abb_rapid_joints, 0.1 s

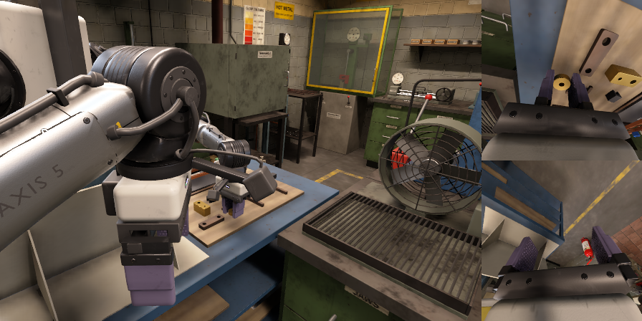R joints 38 72 -25 135 89 -110 54, 346 -357 299, 0 0 -100, 0 -100 0, 94. L joints 49 33 -73 109 56 -94 117, 435 118 66, 0 0 -100, -74 68 0, 27. Torso joints 428. Base. Camera 411 -615 510, 5 93 -37, 100 -5 3
T_ROB_R: MoveAbsJ [37.5,71.8,-25.0,134.6,89.2,-110.0,54.0], vmax, fine, tool0;
T_ROB_R: g_MoveTo 94.0;
T_ROB_L: MoveAbsJ [49.1,33.0,-73.1,108.6,55.8,-93.6,116.9], vmax, fine, tool0;
T_ROB_L: g_MoveTo 27.0;
Set_torso [428.5];
Set_base [0.0,0.0,0.0];

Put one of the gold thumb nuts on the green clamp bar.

T_ROB_L: MoveAbsJ [50.6,34.1,-71.1,111.5,58.2,-96.7,118.9], vmax, fine, tool0;
T_ROB_L: g_MoveTo 0.0;
Set_base [-0.1,0.0,0.0];
